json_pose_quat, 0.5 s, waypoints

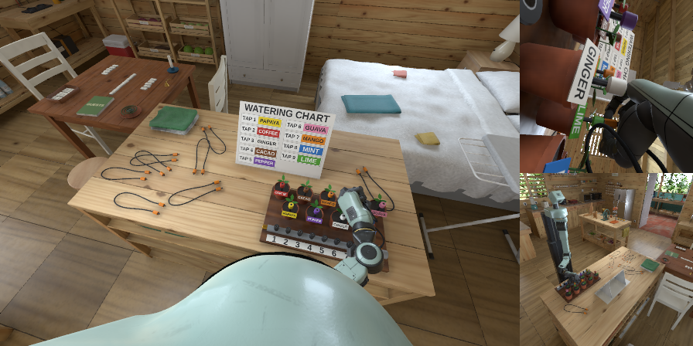R 597 -245 955, 83 -48 -30, 55 80 24, 0, tips 18 42 127, 27 68 130, 8 54 76, -14 51 67. Base. Camera 102 19 1628, 59 15 -79, 25 -97 0
{"arm": {"position": [0.597, -0.245, 0.955], "rotation": [0.587, 0.304, 0.746, -0.082], "gripper": 0.000, "thumb": [0.018, 0.042, 0.127], "index": [0.027, 0.068, 0.130], "middle": [0.008, 0.054, 0.076], "ring": [-0.014, 0.051, 0.067]}, "base": [0.000, 0.000, 0.000]}

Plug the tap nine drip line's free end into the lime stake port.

{"arm": {"position": [0.595, -0.244, 0.947], "rotation": [0.591, 0.317, 0.739, -0.065], "thumb": [0.024, 0.053, 0.123], "index": [0.027, 0.055, 0.123]}}
